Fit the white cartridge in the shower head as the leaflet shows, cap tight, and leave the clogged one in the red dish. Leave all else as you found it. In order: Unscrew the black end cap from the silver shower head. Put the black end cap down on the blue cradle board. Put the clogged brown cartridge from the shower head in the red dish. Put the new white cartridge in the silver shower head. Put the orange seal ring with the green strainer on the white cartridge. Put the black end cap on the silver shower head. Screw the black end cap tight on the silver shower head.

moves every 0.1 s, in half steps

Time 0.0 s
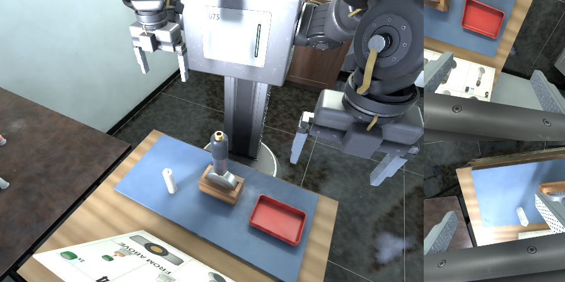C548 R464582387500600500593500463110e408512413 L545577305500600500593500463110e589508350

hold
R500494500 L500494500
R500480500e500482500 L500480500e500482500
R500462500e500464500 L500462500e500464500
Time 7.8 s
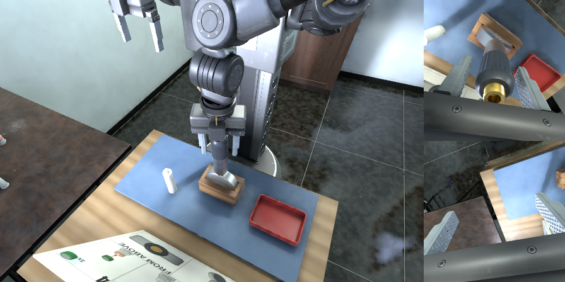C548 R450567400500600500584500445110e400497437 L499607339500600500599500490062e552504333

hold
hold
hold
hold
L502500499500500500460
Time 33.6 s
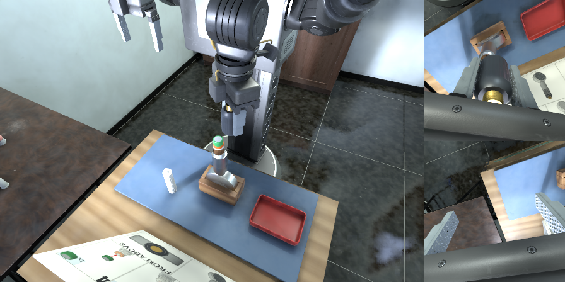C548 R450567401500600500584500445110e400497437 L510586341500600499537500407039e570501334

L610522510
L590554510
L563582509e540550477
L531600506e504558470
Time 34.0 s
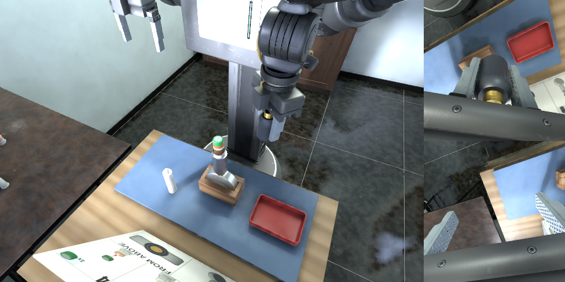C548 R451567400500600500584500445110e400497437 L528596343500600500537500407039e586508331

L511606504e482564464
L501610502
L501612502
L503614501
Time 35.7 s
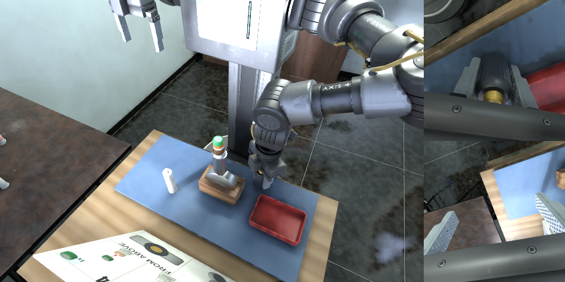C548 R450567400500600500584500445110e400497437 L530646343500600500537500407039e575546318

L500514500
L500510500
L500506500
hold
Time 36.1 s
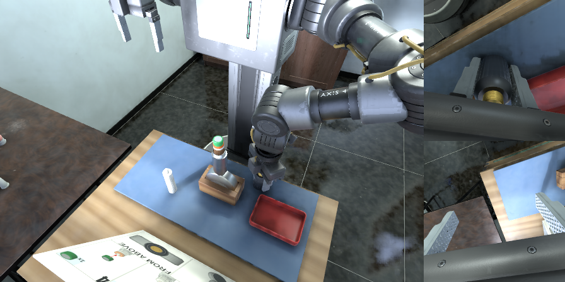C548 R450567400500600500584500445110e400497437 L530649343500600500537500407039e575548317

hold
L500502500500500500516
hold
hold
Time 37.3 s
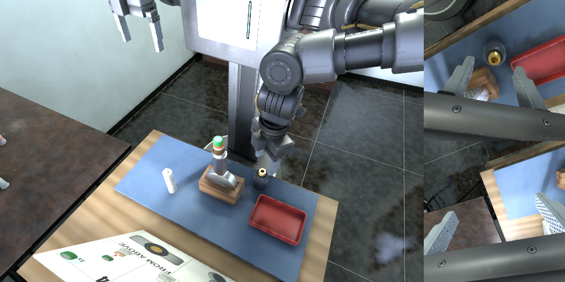C548 R450567400500600500584500445110e400497437 L530622343499600499537500407055e580529321

L499384498e528416533
L497384497e527422536
L492382497e522424538
L472392497e499430536
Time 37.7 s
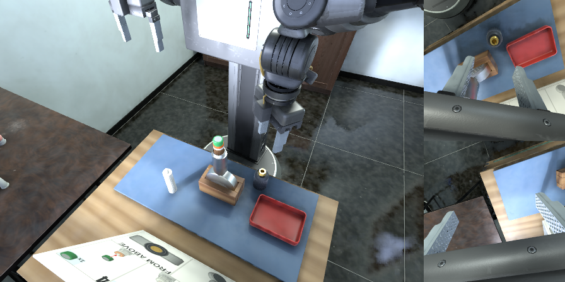C548 R450567400500600500584500445110e400497437 L529601343499600499537500407055e586513328

L444410492e463428534
L413438487e425436528
L393468482e399460515
L394492484e397486505
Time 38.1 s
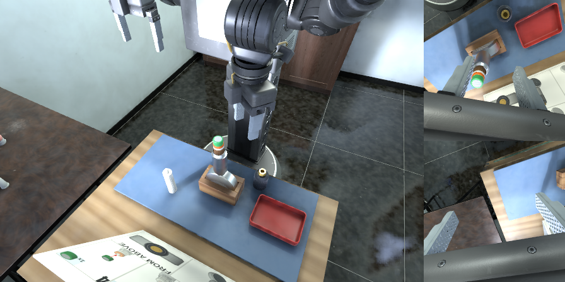C548 R450567400500600500584500445110e400497437 L511587341500600500537500407055e573500334

L409506488
L438514493
L468522497
L488520499
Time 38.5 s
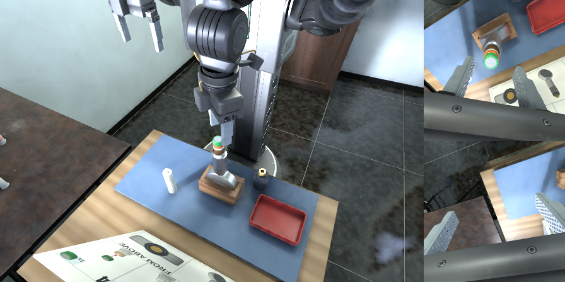C548 R450567400500600500584500445110e400497437 L500591339500600500537500407055e559502333

hold
L500504500
hold
hold
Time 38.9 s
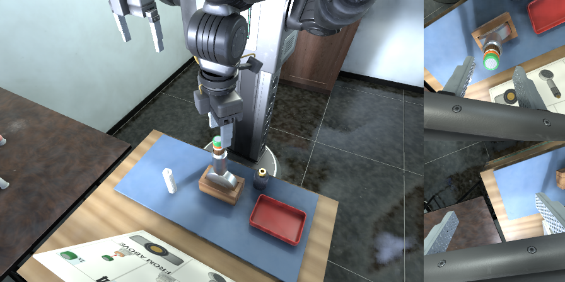C548 R450567400500600500584500445110e400497437 L500592339500600500537500407055e559503333

L495516504500500500488
L493536508
L494552505
L496556502
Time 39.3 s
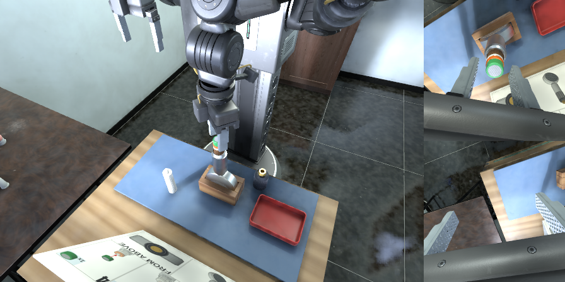C548 R450567400500600500584500445110e400497437 L499599340500600500537500407043e556506331

L500546500e488524488
L501530502
L501514502
hold
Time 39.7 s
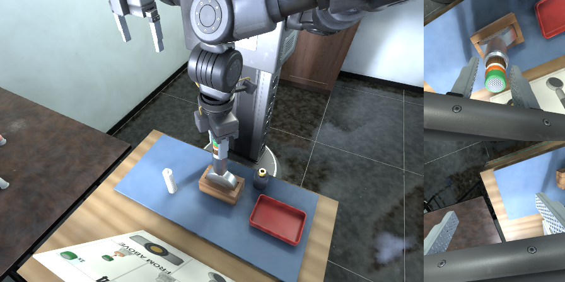C548 R450567400500600500584500445110e400497437 L499605341500600500537500407043e554510329

L500500500
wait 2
L500498500500500500460
L500498500500500500460
L500500500500500500460
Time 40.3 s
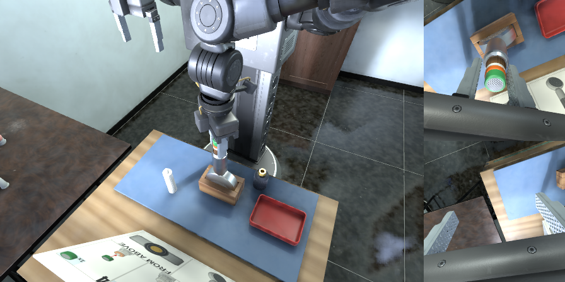C548 R450567400500600500584500445110e400497437 L499605340500600500537500407028e554510329

L500500500500500500465
hold
hold
L500490500
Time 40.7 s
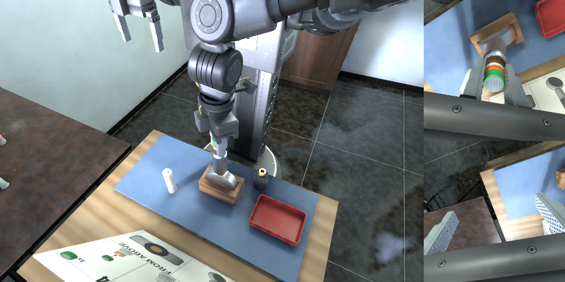C548 R450567400500600500584500445110e400497437 L499605340500600500537500407024e554510329

L497468499
L497438499
L500408500
L507392497e530436537
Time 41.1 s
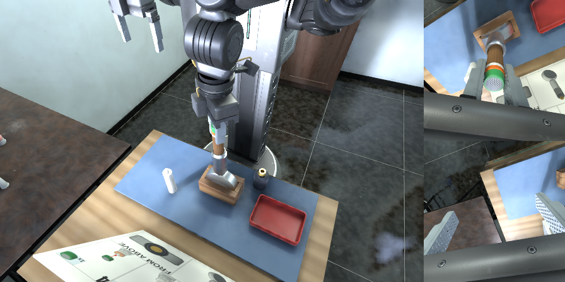C548 R450567400500600500584500445110e400497437 L498591340500600500537500407024e557504332

L519394489e536438541
L540420473
L569456453
L591486439e586500501
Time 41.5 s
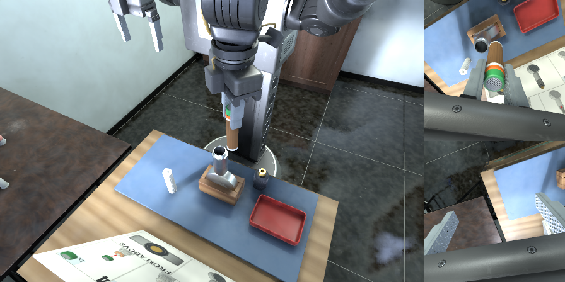C548 R450567401500600500584500445110e400497437 L508576333500600500537500407024e568496337

L598500436e586496510
L597508438e578500508
L592516441e571514501
L578538445e559530489
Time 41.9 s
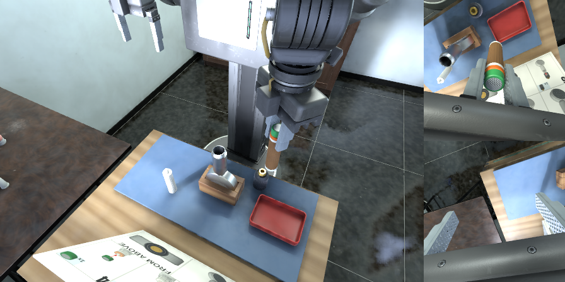C548 R450567400500600500584500445110e400497437 L528579321499600500537501407024e585497338

L564566451e546548479
L545590464e532562468
L526606480
L510610493
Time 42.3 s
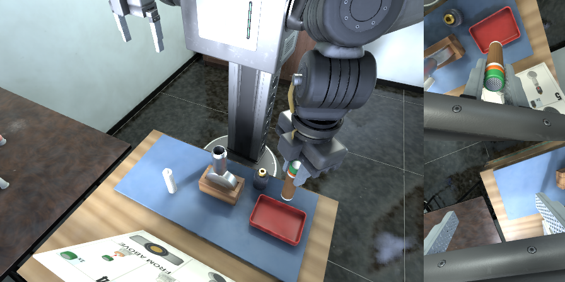C548 R451567400500600500584500445110e400497437 L536598314500600500537500407024e592508332

L503610501
L501602502e496572467
L500586500e498572470
L501566502e499556478
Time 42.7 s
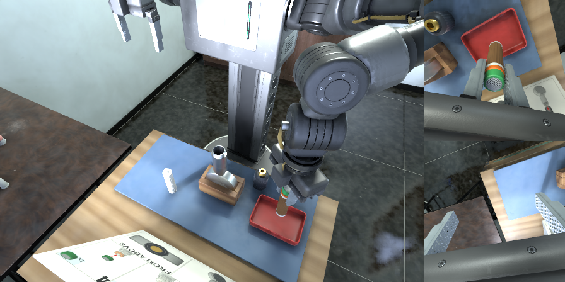C548 R450567400500600500584500445110e400497437 L536618314500600500537500407024e591522325

L501544502
L499524503
L499508503
hold
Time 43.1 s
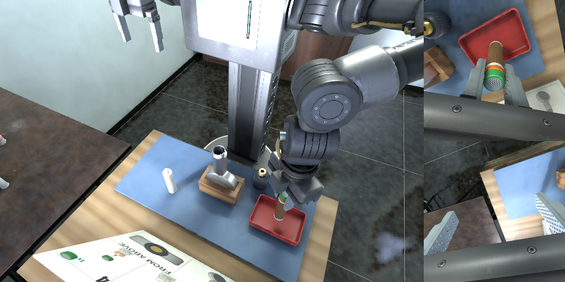C548 R450567400500600500584500445110e400497437 L536622314500600500537500407024e590527323

hold
hold
L500514500
L500530500
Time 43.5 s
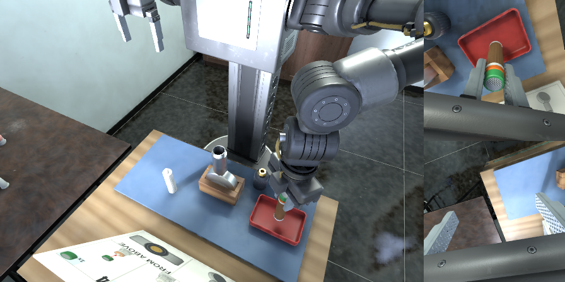C548 R450567400500600500584500445110e400497437 L536624314500600500537500407024e590527323

L500534500
L500526500e499524494
L501518502e500522496
L501512502e503520497
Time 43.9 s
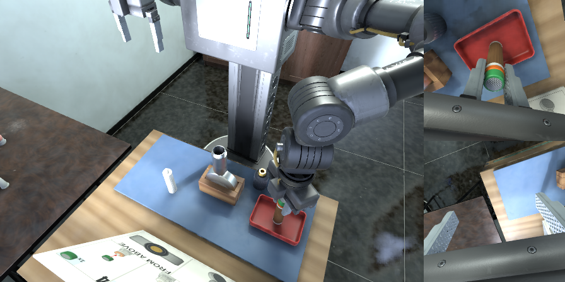C548 R450567400500600500584500445110e400497437 L536629314500600500537500407024e590532322

Le504512498
hold
hold
L500500500500500500523
hold
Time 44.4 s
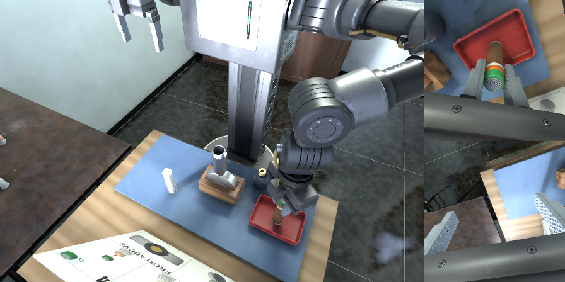C548 R450567400500600500584500445110e400497437 L536630314500600500537500407024e590534322

hold
hold
L500496500
L500480500
